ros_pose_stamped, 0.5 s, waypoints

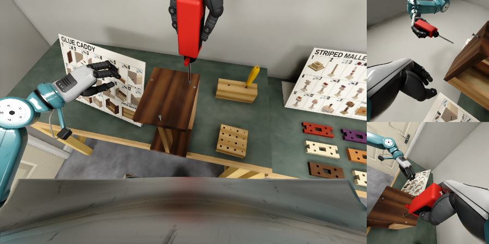R 400 -23 1289, -1 0 -100, 58 82 0, 28, tips 14 26 124, 25 75 126, 3 64 124. L 423 207 1126, 63 -42 -65, -32 62 -72, 21, tips 15 -29 124, 21 -64 126, 4 -65 125. Base. Head 0 62. Camera 94 0 1482, 47 0 -88, 0 -100 0
right_pose: {position: {x: 0.4002, y: -0.0226, z: 1.2895}, orientation: {x: -0.303, y: -0.953, z: 0.001, w: 0.003}}
right_gripper: {position: 0.0280}
right_thumb: {thumb_x: 0.0138, thumb_y: 0.0264, thumb_z: 0.1235}
right_index: {index_x: 0.0254, index_y: 0.0747, index_z: 0.1258}
right_middle: {middle_x: 0.0035, middle_y: 0.0641, middle_z: 0.1236}
left_pose: {position: {x: 0.4231, y: 0.2070, z: 1.1259}, orientation: {x: -0.285, y: 0.862, z: -0.330, w: 0.258}}
left_gripper: {position: 0.0207}
left_thumb: {thumb_x: 0.0152, thumb_y: -0.0290, thumb_z: 0.1243}
left_index: {index_x: 0.0210, index_y: -0.0645, index_z: 0.1255}
left_middle: {middle_x: 0.0044, middle_y: -0.0650, middle_z: 0.1252}
base: {forward: 0.0000, left: 0.0000, turn_left: 0.000}
head: {pan: 0.000, tilt: 1.084}

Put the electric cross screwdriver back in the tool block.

right_pose: {position: {x: 0.4528, y: -0.0789, z: 1.2923}, orientation: {x: -0.350, y: -0.937, z: 0.002, w: 0.002}}
right_gripper: {position: 0.0126}
right_thumb: {thumb_x: 0.0207, thumb_y: 0.0674, thumb_z: 0.1035}
right_index: {index_x: 0.0200, index_y: 0.0342, index_z: 0.1084}
right_middle: {middle_x: 0.0060, middle_y: 0.0592, middle_z: 0.1225}
left_pose: {position: {x: 0.4229, y: 0.2072, z: 1.1247}, orientation: {x: -0.286, y: 0.862, z: -0.330, w: 0.257}}
left_gripper: {position: 0.0212}
left_thumb: {thumb_x: 0.0148, thumb_y: -0.0283, thumb_z: 0.1247}
left_index: {index_x: 0.0210, index_y: -0.0644, index_z: 0.1256}
left_middle: {middle_x: 0.0045, middle_y: -0.0648, middle_z: 0.1252}
base: {forward: 0.0000, left: 0.0001, turn_left: 0.000}
